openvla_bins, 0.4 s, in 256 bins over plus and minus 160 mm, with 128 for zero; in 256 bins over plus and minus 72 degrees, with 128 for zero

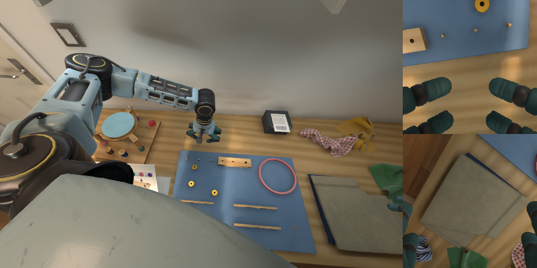R 542 226 363, 0 53 84, -52 -72 46, 112, tips 19 -66 131, 19 66 131, -19 66 131, -19 -66 131. L 10 19 671, -1 54 84, -97 -20 12, 30, tips 19 23 109, 19 -23 110, -19 -23 109, -19 23 109. Base. Head 29 57. Camera 710, 0 -54 -84

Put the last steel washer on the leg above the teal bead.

128 128 128 128 128 128 255 128 128 128 128 128 128 128 128 128 128 128 128 181 159 121 128 128 128 69 128 128 128 128 128 128 128 128 128 128 128 128 128 128 128 128 128
